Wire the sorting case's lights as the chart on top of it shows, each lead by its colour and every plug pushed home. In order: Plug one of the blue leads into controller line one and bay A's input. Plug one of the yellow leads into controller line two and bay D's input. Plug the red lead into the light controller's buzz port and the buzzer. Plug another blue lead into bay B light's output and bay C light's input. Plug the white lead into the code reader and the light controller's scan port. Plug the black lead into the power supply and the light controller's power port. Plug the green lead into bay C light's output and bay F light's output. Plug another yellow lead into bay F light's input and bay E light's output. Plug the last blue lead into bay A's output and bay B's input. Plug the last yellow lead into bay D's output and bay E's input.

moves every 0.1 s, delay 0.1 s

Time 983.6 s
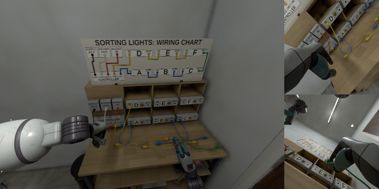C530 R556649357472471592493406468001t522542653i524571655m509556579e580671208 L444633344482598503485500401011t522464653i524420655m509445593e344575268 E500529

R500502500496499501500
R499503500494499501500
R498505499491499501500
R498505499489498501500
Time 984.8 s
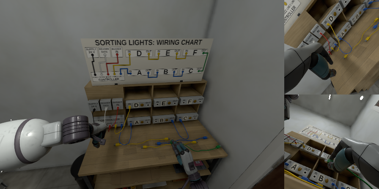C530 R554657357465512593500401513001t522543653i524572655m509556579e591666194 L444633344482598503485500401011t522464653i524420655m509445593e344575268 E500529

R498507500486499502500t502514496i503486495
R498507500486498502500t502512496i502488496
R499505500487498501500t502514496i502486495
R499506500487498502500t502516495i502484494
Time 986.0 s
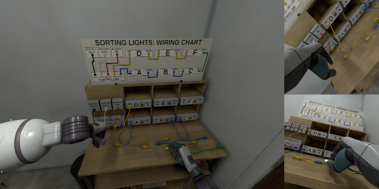C530 R552670357455556570505424565001t521543653i524572655m509556579e614657196 L444633344482598503485500401011t522464653i524420655m509445593e344575268 E500529

R499504500494499501500t502508497i502491497
hold
R500501501t502508498
R500501500499500500500
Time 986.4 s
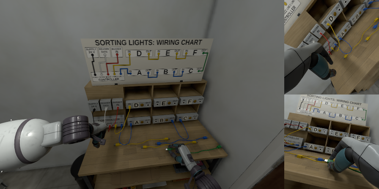C530 R552671357454560565505428570001t522543653i525572655m509556579e617655198 L444633344482598503485500401011t522464653i524420655m509445593e344575268 E500529

R500500500
hold
Rt501506498i500494498
R500499500t500502499i500498499
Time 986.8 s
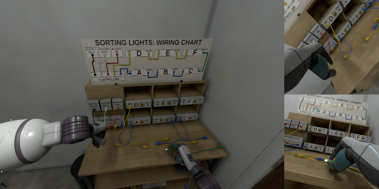C530 R552672357454561565505429570001t522542653i525572655m509556579e617655198 L444633344482598503485500401011t522464653i524420655m509445593e344575268 E500529

Rt500499500i500501500
R500498499
R500499498t500499500i500501500
R500498498t500499500i500501500
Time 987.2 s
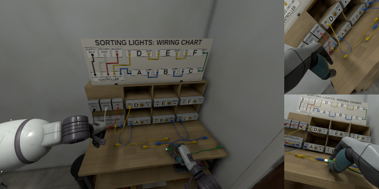C530 R551671357454561565505429570003t522541653i525573655m509556579e617655198 L444633344482598503485500401011t522464653i524420655m509445593e344575268 E500529

R500498498t500497500i500503500
R500498498t500494500i499507500m500498503
R500499498t500491500i498510500m500499504
R500498498m500500507
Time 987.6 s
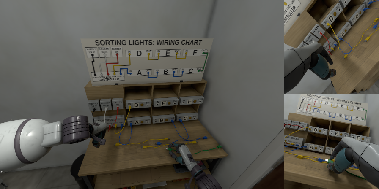C530 R552670356454561565505429570010t521536653i524578655m509555580e617655197 L444633344482598503485500401011t522464653i524420655m509445593e344575268 E500529

R499498497t500497500m500498506
R499498496m500499508
R499498496m500500506
R500499497
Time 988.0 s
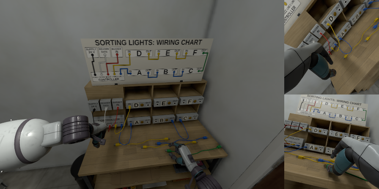C530 R551670354454561565505429570017t521532653i523585655m509554589e617654195 L444633344482598503485500401011t522464653i524420655m509445593e344575268 E500529

R500499497m500500503
R500499497
R500498497
R500498496
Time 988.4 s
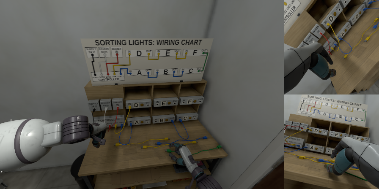C530 R551669353454561565505429570017t521532653i523585655m509554593e617654194 L444633344482598503485500401011t522464653i524420655m509445593e344575268 E500529

R500498496
hold
hold
hold
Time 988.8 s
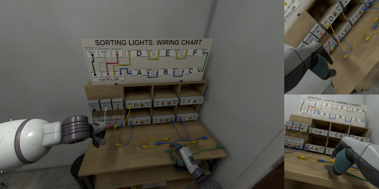C530 R551668352454561565505429570017t521532653i523585655m509554593e617654193 L444633344482598503485500401011t522464653i524420655m509445593e344575268 E500529

hold
Re495502498
hold
Re491505497
hold
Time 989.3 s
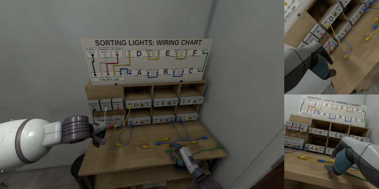C530 R551669352454561565505429570017t521532653i523585655m509554593e615655193 L444634345482598503485500401011t522464653i524420655m509445593e344575269 E500529

Re490506496
Re488506496
Re487506496
Re486506496
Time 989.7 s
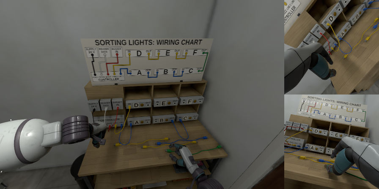C530 R551668352454561564505429570017t521532653i523585655m509554593e612657191 L444633344482598503485500401011t522464653i524420655m509445593e344575268 E500529

Re484507495
Re482508495
Re477509495
Re472511494
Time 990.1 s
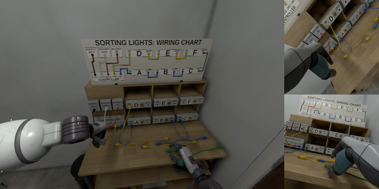C530 R551669352454561564505429570017t521532653i523585655m509554593e603661189 L444633344482598503485500401011t522464653i524420655m509445593e344575268 E500529

Re466513494
Re460514495
Re470509497
hold
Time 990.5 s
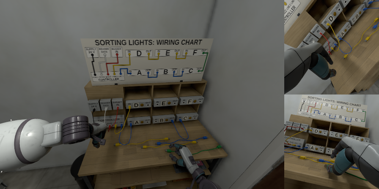C530 R551668352454561565505429570017t521532653i523585655m509554593e590665187 L444633344482598503485500401011t522464653i524420655m509445593e344575268 E500529

hold
hold
hold
R499499500499500500500t500501500i500499500
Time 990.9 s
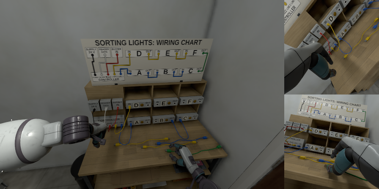C530 R551669352454561565505429570017t521532653i523585655m509554593e589666187 L444634345482598503485500401011t522464653i524420655m509445593e343575269 E500529

R499499501497500500500
R500499502495499500500
R501499503492499501500
R501499505489500502500e481508513
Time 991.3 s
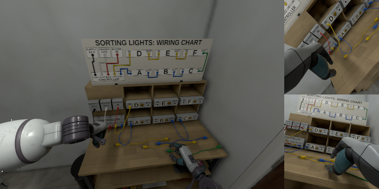C530 R551669352452565560504434575016t521533653i523584655m509554593e583668189 L444634345482598503485500401011t522464653i524420655m509445593e344575269 E500529

R501498506488500501500e492506516
R501497505487499501500e505502518
R502496505487499501500e511500520
R502498505486500501500
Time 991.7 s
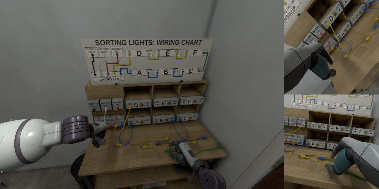C530 R551668354450573547505449586016t521533653i523584655m509554593e583669197 L444633345482598503485501401011t522464653i524420655m509445593e344575269 E500529

R501499505486500501500
R500498506487500502500
R500499506487499502500
R501501505487499501500
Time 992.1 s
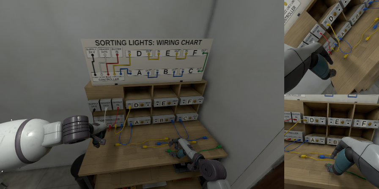C530 R552668356448579531506467594016t521533653i523584655m509554593e583670206 L444634345482598503485500401011t522464653i524420655m509445593e344575269 E500529

R501502505487499501500
R501504505487499501500
R500504505487499501500
R500505505486499501500
